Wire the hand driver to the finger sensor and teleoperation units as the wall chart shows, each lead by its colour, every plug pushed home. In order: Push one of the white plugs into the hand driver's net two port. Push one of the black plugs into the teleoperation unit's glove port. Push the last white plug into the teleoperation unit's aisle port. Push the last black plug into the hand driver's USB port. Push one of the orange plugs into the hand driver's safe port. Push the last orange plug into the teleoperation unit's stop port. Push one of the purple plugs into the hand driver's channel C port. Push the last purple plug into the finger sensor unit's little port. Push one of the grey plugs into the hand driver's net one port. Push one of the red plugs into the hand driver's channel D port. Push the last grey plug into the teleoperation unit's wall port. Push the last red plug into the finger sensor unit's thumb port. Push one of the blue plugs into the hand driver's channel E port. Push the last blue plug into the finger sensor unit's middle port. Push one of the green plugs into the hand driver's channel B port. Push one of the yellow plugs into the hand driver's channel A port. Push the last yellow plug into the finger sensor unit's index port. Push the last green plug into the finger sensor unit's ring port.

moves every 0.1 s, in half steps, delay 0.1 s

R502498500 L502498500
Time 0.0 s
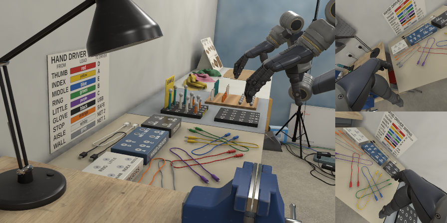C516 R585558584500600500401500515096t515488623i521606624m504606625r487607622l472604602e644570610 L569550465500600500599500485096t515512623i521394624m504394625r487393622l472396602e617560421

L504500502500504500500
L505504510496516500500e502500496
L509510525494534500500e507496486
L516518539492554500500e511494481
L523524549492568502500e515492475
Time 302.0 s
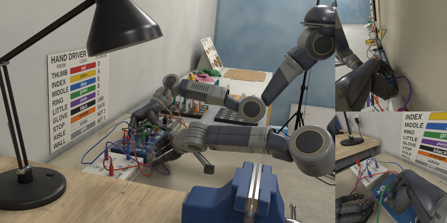C516 R487608540508580441401500486001t517535607i518557609m507545563r490543555l478542551e581580552 L501621522428564525467500406042t515481624i521425625m504425625r488424622l473422609e587571439

hold
hold
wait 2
L502496496
hold
hold
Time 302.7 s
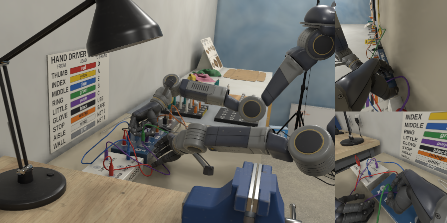C516 R487608540508580441401500486001t517535607i518557609m507545563r490543555l478542551e581580552 L501621522428564525467500405042t515481624i521425625m504425625r488424622l473422609e587572438

hold
Lt500496500i500505500m500505500r500505500l500505500
hold
Lt500496500i500505500m500505500r500505500l500505500
Lt500497500i500505500m500505500r500505500l500505500
Lt500497500i500505500m500505500r500505500l500505500
Lt500497500i500505500m500505500r500505500l500505500
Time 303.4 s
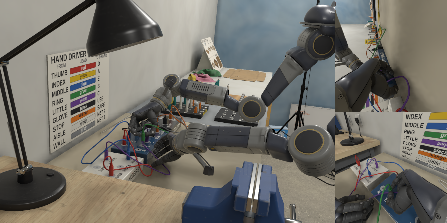C516 R487608540508580441401500486001t517535607i518557609m507545563r490543555l478542551e581580552 L501620522428564525467500406032t515477624i521431625m504431625r488430622l473428609e587572438

Lt499497500i500505500m500505500r500505500l500505500
Lt499496500i500505500m500505500r500505500l500505500
Lt500496500i500505500m500505500r500505500l500505500
Lt500496500i500505500m500505500r500505500l500505500
Lt500496500i500505500m500505500r500505500l500505500
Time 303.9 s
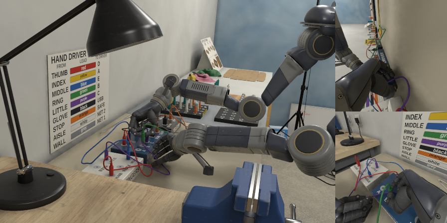C516 R487608540508580441401500486001t517535607i518557609m507545563r490543555l478542551e581580552 L501620522428564525467500406019t515472624i521439625m504439625r488438622l472436609e587572438

Lt500496500i500505500m500505500r500506500l500505500
Lt500496500i500506500m500505500r500506500l500505500
Lt500496500i500506500m500505500r500506500l500505500
Lt500495500i500506500m500505500r500506499l500505500
Lt500495500i500506499m500505500r500506499l500505500
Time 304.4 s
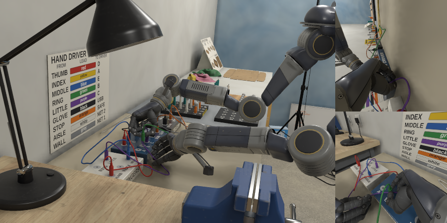C516 R487608540508580441401500486001t517535607i518557609m507545563r490543555l478542551e581580552 L501620522428564525467500406005t515467624i521446626m504446625r487446622l472444609e587572438

Lt500495500i500505499m500505500r500506499l500505500
Lt500495500m500504500
L502494498t500494500l501503500
L500484496t500494500
L494470494t500492499
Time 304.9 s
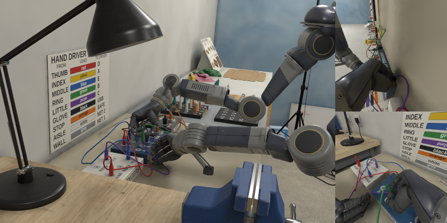C516 R487608540508580441401500486001t517535607i518557609m507545563r490543555l478542551e581580552 L501620522428564525467500406000t515462625i521451625m504452626r487452622l472450609e587571438

L486458491t500492499
L476456491t501493498m500503498
L464460494t501489496i499506498m500505498
L458470498t502484494i499509497m501506497
L458482500
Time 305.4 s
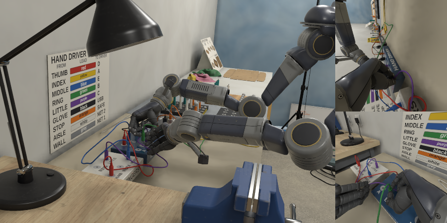C516 R487608540508580441401500486001t517535607i518557609m507545563r490543555l478542551e581580552 L494610520428564525467500406000t514458625i521451625m504452626r487453621l473452609e581565440

L466490500
L478494501m500505497
L488496499
L498496498
hold
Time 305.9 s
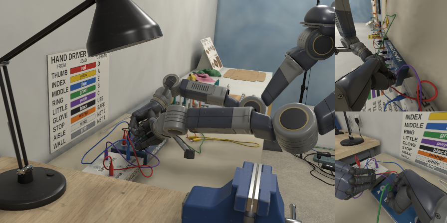C516 R487608540508580441401500486001t517535607i518557609m507545563r490543555l478542551e581580552 L486608520428564525467500406000t514457625i522451625m504452626r487453621l473452609e578561446

hold
hold
hold
R502500498498500502500
R502502498496500504500
R502504498
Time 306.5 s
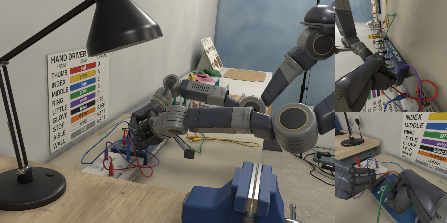C516 R487609540507579439401499486001t517535607i518557609m507545563r490543555l478542551e581580552 L486608520428564525467500406000t514457625i522451625m504452626r487453621l473452609e578561446

R502506498
R502506498
R502506500
R502504500
R502504498i501494496
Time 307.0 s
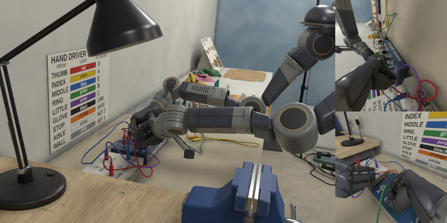C516 R487610540507579439401498486001t517535607i518557609m507545563r490543555l478542551e582581553 L486608520428564525467500406000t514457625i522451625m504452626r487453621l473452609e578561446

Rt501508497i502493496
Rt501509496i502492495
Rt501510495i502491495
Rt501511494i501490494
Rt501514492i502487492
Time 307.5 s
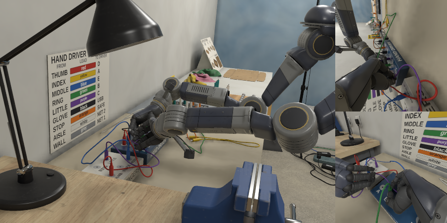C516 R487611540507579439401498486001t518535607i519556608m507545563r490543555l478542551e582581553 L486608520428564525467500406000t514457625i522451625m504452626r487453621l473452609e578561446

Rt502519488i503482488r500500501
R504502500t502520488
R504506500i504482487
R504512498
R504516496
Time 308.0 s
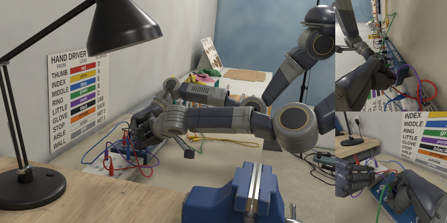C516 R487611540507579439401498486001t518535607i519556608m507545563r490543556l478542551e582581553 L486608520428564525467500406000t514457625i522451625m504452626r487453621l473452609e578561446

R504518496
R506520496
R506524498
R506528496
R506528496 Li498508497
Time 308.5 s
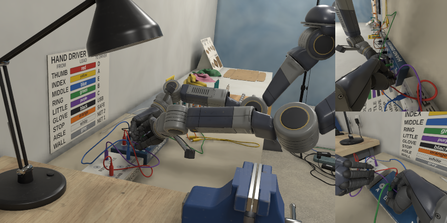C516 R487613540506579439401498487001t518535607i519556608m507545562r490543556l478542551e582581553 L487608520428564525467500406000t514457625i522451625m504452626r487453621l473452609e578561446

hold
R506524496
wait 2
R504512496
R502502498
R502498498
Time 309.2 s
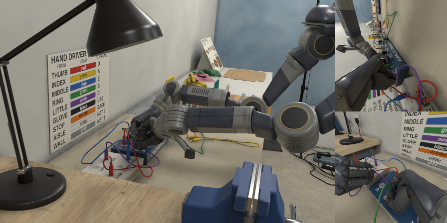C516 R487614540506579439401498487001t519535607i519556608m507545562r490543556l478542551e582581553 L487608520428564525467500406000t514457625i522451625m504453626r487453621l473452609e578561446

R502494498498500500500
hold
Rt502519489i504483489r500500499
Rt501516491i503485491
Rt502518489i504483489
Rt502521486i504481486 L506498498
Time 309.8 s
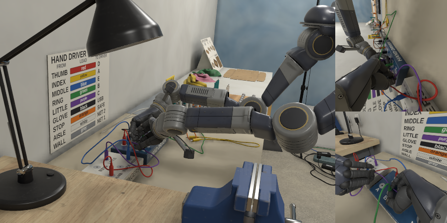C516 R487613541507579439401499486001t518535607i518556609m507545562r490543556l478542551e582581553 L486608520428564525467500406000t514457625i522451625m504453626r487453621l473452609e578561446

L514498501
L526500503e505506482
L542504506
L556506509
L559518511
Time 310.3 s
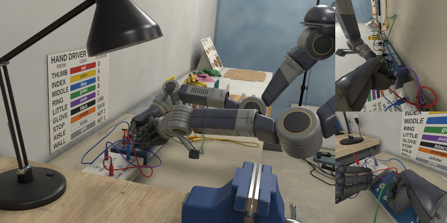C516 R487613541507579439401499486001t518535607i519556609m507545562r490543556l478542551e582581553 L491609521428564525467500406000t514457625i522451625m504453626r487453621l473452609e580563441

L554528509
L542536506
L530538504
L520530501e510510503
L512518499
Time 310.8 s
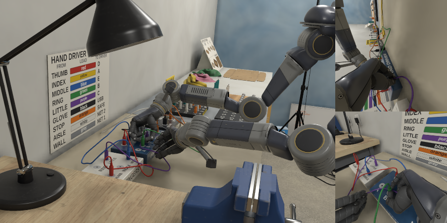C516 R487613541507579439401499486001t518535607i519556609m507545562r490543556l478542551e582581553 L504618524428564525467500406000t514457625i522451625m504453626r487453621l473452609e588571437

L506508496
hold
hold
R502498498i504481486 Lt502487495m500504498r500499500l500499500
R502496500t502515490i503487490m500499503r500499502l500499501 L504496498t502496498i500498500m500496500r499492502l498494501
R501480512t500503496i500500496m500499506r500498506l501499503 L508484494t501514500i501482503m500483501r499480502l497482502
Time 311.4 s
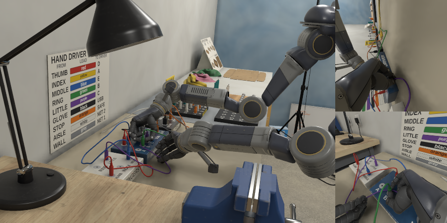C516 R487613540507579439401499486001t518535607i518556609m507545563r490543556l478541551e582581553 L505620524428564525467500406000t514457624i521451625m504452625r487451622l472450610e588572437

R501456524t500494499i499509498m500499510r500499506l501498507 L513466489t502521501i501473502m500473501r499471501l499475501
R504416530506496500500t500492500i499511499m499499509r500498508l500499505 L523436479t501527500i499471499r500480500l502475499
R514394529512490501500l500499503e468474508 L534412468t500518500i499484497m500488499r502492498
R536396532526478505500i499504501l500500502 L539402448500492494500t500509499m500493499r501495499
R560418535540466510500m500500501 L540402430503482484500r501496499e514476425
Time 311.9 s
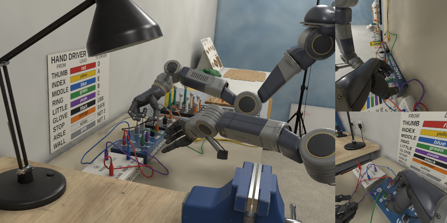C516 R488594548509583445402498481012t517528606i518566607m506543573r490540565l478539557e578577555 L510604518428564525468500405044t515483625i521423625m504426626r487426622l473421610e589570427

R578452540545462514500l500500502 L541406416505472476500e520476429
R588482545545462516500 L539412410508464470500e525480437
R588496545545460518500i500499500 L537416406508460466500e523478445
R586500545543460520500 L537418404508458464500e521474449
R586502543539460524500 L537418404508458466500e517468453
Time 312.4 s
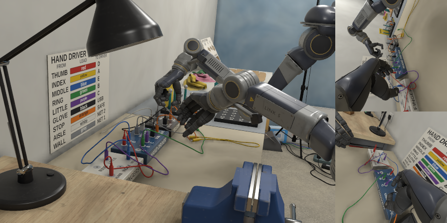C516 R512586563504600491417498444012t517528607i517566608m506543574r490540566l478539559e585582561 L523578491443582507504512401047t515484624i521422625m504422626r488422622l473420610e597563406

R586504543537460528500 L535416404508458466500e512462455
R586504545536460530500 L535416404508458464500e508454456
R586502545534460534500 L537416404508460464500e508448458
R586504547530462536500 L537418404506460464500e510444458
R587508549528462538500 L535418404506460466500e510440460
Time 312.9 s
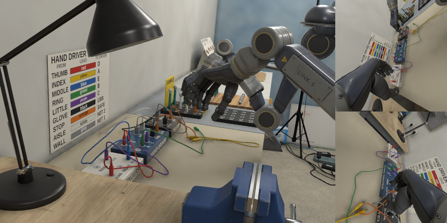C516 R534586577470593520443499418012t517528607i517566608m506543574r490540566l478539559e604592562 L534556464472596497545511411047t515484624i521422625m504422626r488422622l473420610e601551393

R589516549526462539500 L533422410508462468500e512442465
R585532549522462541500 L530432422508466470500
R568566542518460543500 L521450443505476478500
R548598531514462543500 L514468465503486486500
R531610520510474535500 L507484484500492494500
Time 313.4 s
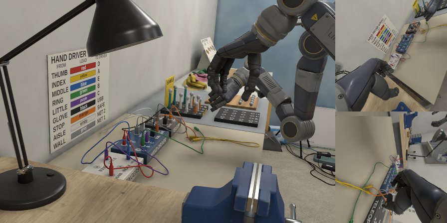C516 R552599588429568517477499403012t517528607i517566608m506543574r490540566l478539559e627596551 L541541446494600498569503427047t515484624i521422625m504422626r488422622l473420610e604539387

R517606513507484522500
R508582506503492510500
R500556504
R496544502
R496540502
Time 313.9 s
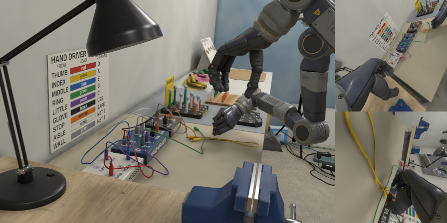C516 R553618590421560513484500401012t517528607i517566608m506543574r490540566l478539559e632596547 L541541445495600498570502428047t515484624i521422625m504422626r488422622l473420610e604539386

R498530502
R500518502
hold
hold
hold
hold
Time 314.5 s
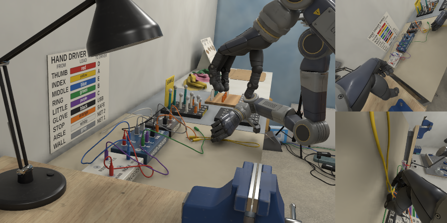C516 R552624590421560513484500401012t517528607i517566608m506543574r490540566l478539559e632596547 L541541445495600498570502428047t515484624i521422625m504422626r488422622l473420610e604539386

hold
L502500502
hold
L502500502
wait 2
Rt500505500i500495500
hold
Ri500495500
Ri501495500
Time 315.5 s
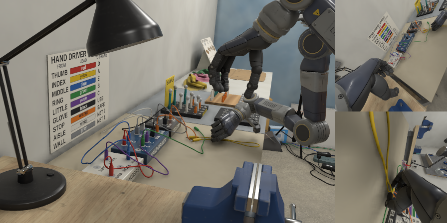C516 R552624590421560513484500401006t517532607i518562608m506543574r490540566l478539559e632596547 L541541446495600498570502428047t515484624i521422625m504422626r488422622l473420610e604539386

Rt500501500i501495500
Rt500502500i501495500
Rt500503500i500495500
Rt500503500i500495500
Rt500503500i500495500
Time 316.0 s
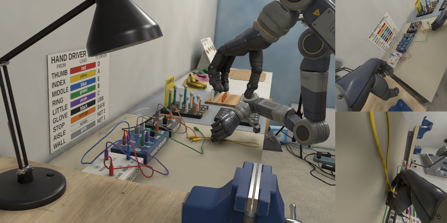C516 R552624590421560513484500401000t517535607i519555608m506543574r490540566l478539559e632596547 L541541446495600498570502428047t515484624i521422625m504422626r488422622l473420610e604539386

Rt500503500i501495499
Rt500503499i501495498
Rt500504499i501495498
R506498498t500505499
R516496499500504500500t500501499i500499499
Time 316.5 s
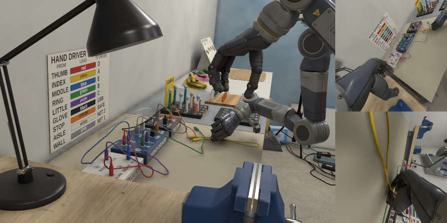C516 R552624590421560513484500401000t518537607i519552609m506543574r490540566l478539559e632596547 L541541446495600498570502428047t515484624i521422625m504422626r488422622l473420610e604539386

R532492500500508500500t500505497i501495497m500500499r500500499
R548488499500514500500t501508495i502491494m500500497r500500497l501500497
R554486505500518500500t501511494i502489493
R555488513500520500500m500500497r500500497
R551492521500518502500i502491494m500500497r500500497l501501498
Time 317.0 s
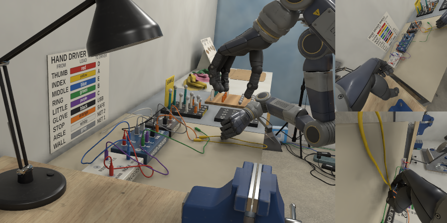C516 R565621591424560524470500405000t518538606i520550608m506543571r490540563l479539556e641593538 L541541446495600498570502428047t515484624i521422625m504422626r488422622l473420610e604539386

R545496526500516500500m500500497l501501498
R533498526500512500500m500500497r500500497l500501498
R521500519500508500500m500500497r500500497l500500498
R511500511m500500497l500500498
R506500504m500500497r500501498l500501498
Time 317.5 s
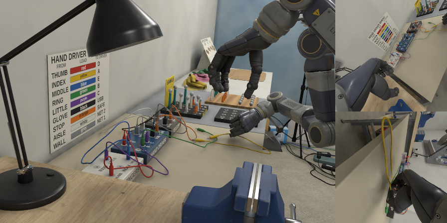C516 R572621597427560531461500408000t518538606i519550608m506543567r490540559l479540554e641593536 L541541446495600498570502428047t515484624i521422625m504422626r488422622l473420610e604539386

Rm500500497l500501498
Rm500501498r500501499
Rr499501499l500501499
hold
Rt501508495i502493495r500501500
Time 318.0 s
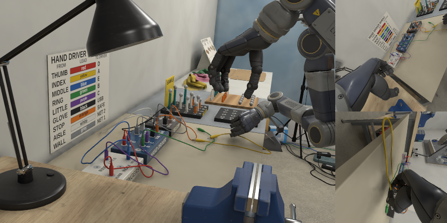C516 R573621597427560531461500408000t518538606i519550608m506544563r490541557l478542551e641593536 L541541446495600498570502428047t515484624i521422625m504422626r488422622l473420610e604539386

Rt500501498i500502498m500499505r500499502l500499501
Rt500493501i499511500m500498507r500499505l500499505
Rt500492501i499513501m500499506l501498507
Rt500491502i498512501m500500503l501498506
Rt500496500i499506500m500501505r500500502
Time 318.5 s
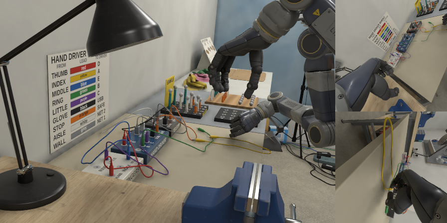C516 R573621597427560531461500408007t518531607i518563608m506543570r490540562l479540557e641593536 L541541446495600498570502428047t515484624i521422625m504422626r488422622l473420610e604539386

Ri500501500r500500502l500500502
Ri500499500r500500502l500500501
R502484500r500500502l500500501
R502462500500498502500r500500502
R484436493500492502500r500500502
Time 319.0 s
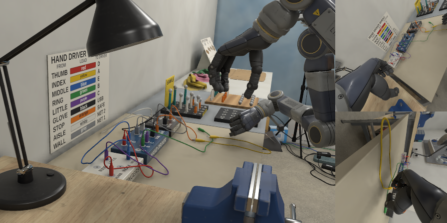C516 R573617597426560531462500408010t518529607i518564608m506544574r490540565l478539559e640593537 L541541446495600498570502428047t515484624i521422625m504422626r488422622l473420610e604539386

R459416482500484504500
R428430468502478504500
R400468455502476504500
R398506452500478506500
R414534459500482506500
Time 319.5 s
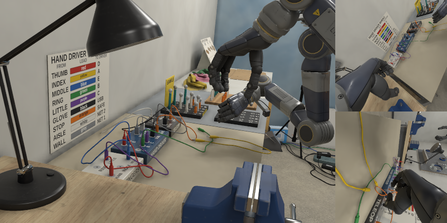C516 R554604588420558518478500402010t518530607i518564608m506544574r490540566l478539560e635595544 L541541446495600498570502428047t515484624i521422625m504422626r488422622l473420610e604539386

R445544475500488504500
R479542489500494502500
R498530498
hold
R504502502
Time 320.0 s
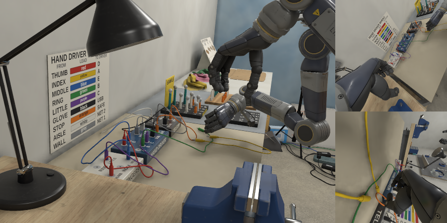C516 R544613583418556512486500401010t518530607i518564608m506544574r490540566l478539560e633596547 L541541446495600498570502428047t515484624i521422625m504422626r488422622l473420610e604539386

hold
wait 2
R496508502
R492520504
R488528503
R486534503
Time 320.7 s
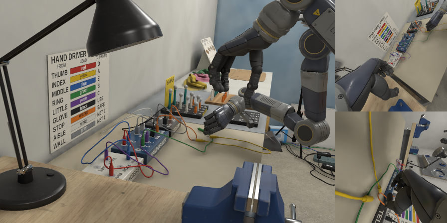C516 R543615583418556512485500401010t518530607i518564608m506544574r490540566l478539560e633596547 L541541446495600498570502428047t515484624i521422625m504422626r488422622l473420610e604539386

R488536503
R490534501
R494524502
R498514502
R500506502502500500500
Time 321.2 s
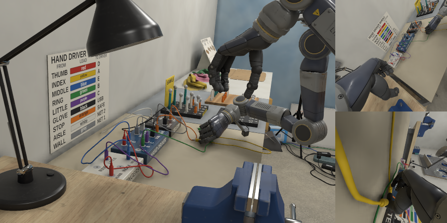C516 R539625584418556512486500401009t517530606i518564608m506544574r490540566l478539560e632596548 L541541446495600498570502428047t515484624i521422625m504422626r488422622l473420610e604539386

hold
hold
hold
Rt501505500i501495500
hold
Ri501495500
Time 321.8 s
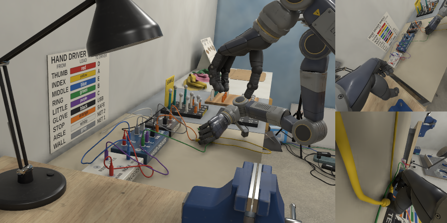C516 R539625584418556512486500401005t517533606i518562608m506544574r490540566l478539560e632596548 L541541446495600498570502428047t515484624i521422625m504422626r488422622l473420610e604539386

Rt500502500i500495500
Ri500495500
Rt500501500i500497500
R502504502t501501499i501497498m500500499r500500499
R502496502t501505497i501493496m500500497r500500497l501500497
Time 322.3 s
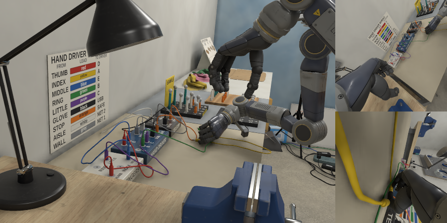C516 R539625584418556512486500401002t517535606i518559608m506544574r490540566l478539560e632596548 L541541445495600498570502428047t515484624i521422625m504422626r488422622l473420610e604539386

R502480502t501508495i502490494
R504450494498502498500t501506496i502493496m500500497r500500497
R511420483498506494500t500505498i501494498m500500497r500500497l501500497
R506410462497514482500t500504498i501495498m500500497
R491416439492526468500t500504499m500500497r500500497
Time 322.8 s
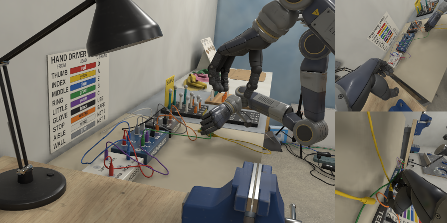C516 R540612581421560515482500402001t518535606i519557608m507544570r490540561l479539556e633596548 L541541446495600498570502428047t515484624i521422625m504422626r488422622l473420610e604539386

R474430426488534459500m500500497r500501497l500500498
R460444426484538459500m500500497l500500498
R454454429480538461500t500505498i500494497m500500497r500501497l500501498
R454460431476538461500m500500497
R453464435474538463500m500501498r500501498l500501499
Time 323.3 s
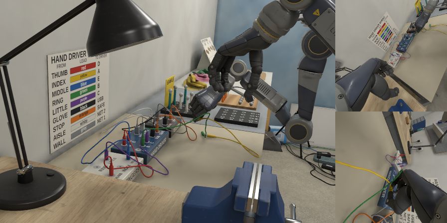C516 R532597562456586525452500413001t518535606i518557608m507544565r490541558l479540553e624596553 L541541446495600498570502428047t515484624i521422625m504422626r488422622l473420610e604539386

R453466439472538464500m500501498l500501499
R451468445470538466500r499501499
R445470449468536468500r499501499l500501499
R436476456466536470500r499502499
R432480464463538472500i501494497
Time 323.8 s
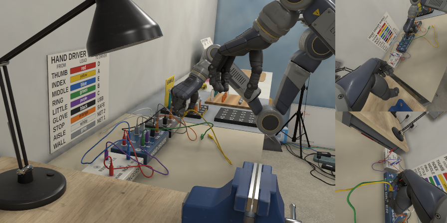C516 R516588544497600504422501438002t517535606i518557608m507545563r490543556l478542551e593588556 L541541446495600498570502428047t515484624i521422625m504422626r488422622l473420610e604539386

R428484468461538476500t501507497i502493496r500501500
R421488474459538480500t501508497i502492496
R417494477459538484500t501509496i502491495
R415502477457538488500t501510495i501490494
R421528480458536490500t501511494i501489493
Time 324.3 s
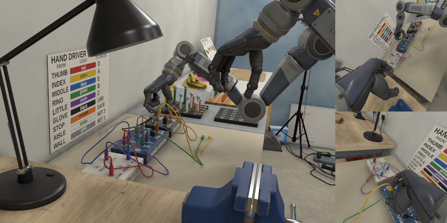C516 R494586534512593464405501469001t518535606i519557608m507545563r490543556l478542551e578577552 L541541446495600498570502428047t515484624i521422625m504422626r488422622l473420610e604539386

R437566485462532494500
R460586492472524496500
R486586499
R500570502498506502500
R504548504
